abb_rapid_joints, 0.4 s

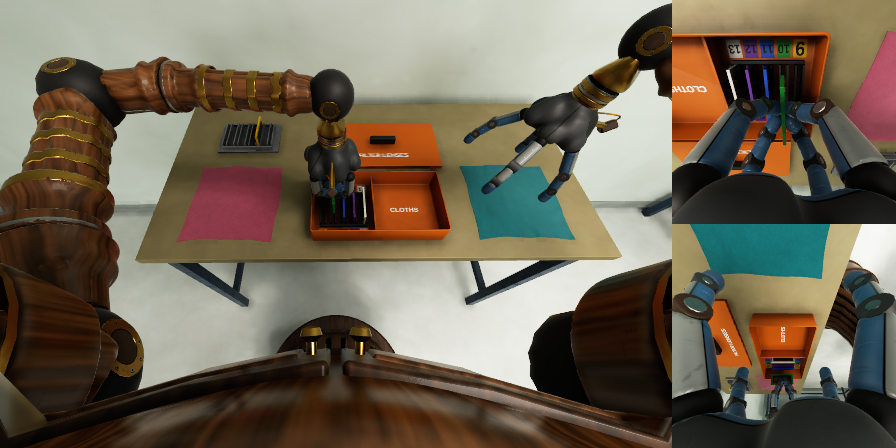R joints 84 81 -76 121 100 -98 -98, 520 -418 1060, 0 22 -97, -71 68 16, 195, tips 0 -110 179, 109 0 179, 0 109 179, -109 0 179. L joints 29 88 -93 123 85 -89 49, 517 6 968, 2 0 -100, -71 71 -1, 9, tips 0 14 179, 16 -1 178, 1 -15 178, -14 1 178. Torso joints 304. Base. Head 0 61. Camera 101 -3 1530, 48 0 -88, 0 -100 0
T_ROB_R: MoveAbsJ [83.6,81.5,-76.4,120.6,99.9,-98.2,-97.5], vmax, fine, tool0;
T_ROB_R: g_MoveTo 195.4;
T_ROB_R: Set_thumb [0.0,-109.6,178.9];
T_ROB_R: Set_index [109.4,0.0,179.0];
T_ROB_R: Set_middle [0.0,109.4,179.0];
T_ROB_R: Set_ring [-109.4,0.0,179.0];
T_ROB_L: MoveAbsJ [29.2,87.8,-92.7,122.6,85.3,-88.9,48.6], vmax, fine, tool0;
T_ROB_L: g_MoveTo 9.2;
T_ROB_L: Set_thumb [0.0,13.6,178.8];
T_ROB_L: Set_index [15.7,-1.1,178.3];
T_ROB_L: Set_middle [0.7,-15.3,178.4];
T_ROB_L: Set_ring [-14.4,0.7,177.7];
Set_torso [304.0];
Set_base [0.0,0.0,0.0];
Set_head [-0.1,61.1];

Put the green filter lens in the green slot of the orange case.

T_ROB_R: MoveAbsJ [83.5,81.7,-76.1,120.5,100.2,-98.4,-97.5], vmax, fine, tool0;
T_ROB_L: MoveAbsJ [28.7,88.6,-96.0,126.2,78.8,-87.4,51.6], vmax, fine, tool0;
T_ROB_L: g_MoveTo 0.0;
T_ROB_L: Set_thumb [0.0,8.8,176.1];
T_ROB_L: Set_index [12.6,2.9,176.9];
T_ROB_L: Set_middle [-2.2,-11.2,176.4];
T_ROB_L: Set_ring [-13.0,-2.2,176.8];
Set_torso [300.5];
Set_base [0.1,0.1,0.0];
